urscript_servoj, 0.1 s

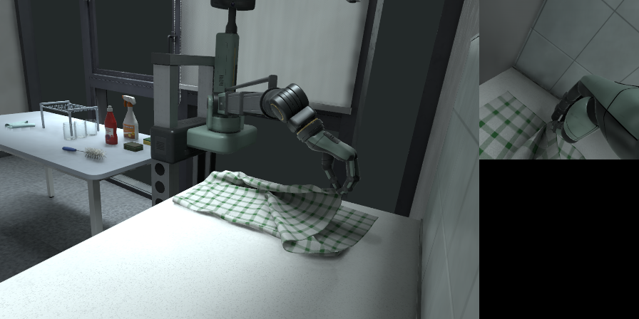R joints 49 99 226 225 37 -69 -54, 748 -615 1016, 17 0 -99, 98 2 17, 0, tips 16 44 122, 22 58 125, 4 58 125, -13 53 122. Torso joints 559. Camera 869 -1353 1292, -45 84 -30, 87 49 7
servoj([0.8504, 1.7222, 0.226, 0.225, 0.6426, -1.2010, -0.9489])
rq_move(255)
set_thumb([0.016, 0.044, 0.122])
set_index([0.022, 0.058, 0.125])
set_middle([0.004, 0.058, 0.125])
set_ring([-0.013, 0.053, 0.122])
set_torso([0.559])

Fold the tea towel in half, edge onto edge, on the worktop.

servoj([0.7916, 1.6894, 0.226, 0.225, 0.6560, -1.1815, -0.9795])
set_thumb([0.017, 0.055, 0.117])
set_index([0.020, 0.048, 0.122])
set_middle([0.005, 0.054, 0.123])
set_ring([-0.013, 0.054, 0.122])
